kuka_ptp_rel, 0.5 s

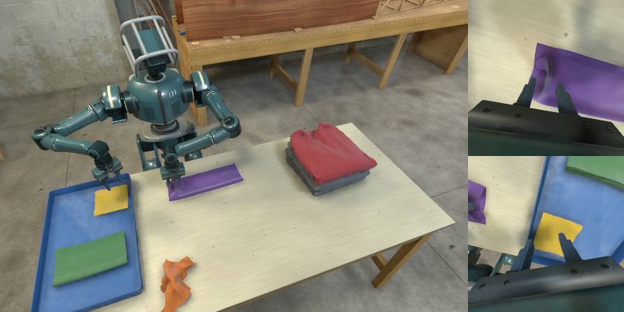R joints 78 68 -74 122 -91 97 23, 378 -283 966, 0 0 -100, 50 -86 0, 50. L joints 85 12 -105 103 -99 72 -84, 362 -27 846, 0 -6 -100, -6 100 -6, 40. Torso joints 387. Base. Camera 1320 -39 1938, -68 23 -70, 32 95 0

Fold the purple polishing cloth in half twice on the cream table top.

L: PTP_REL {A1 0.17, A2 -4.17, A3 0.02, A4 -3.71, A5 1.14, A6 2.20, A7 0.33}
L: GRIP(62.6)
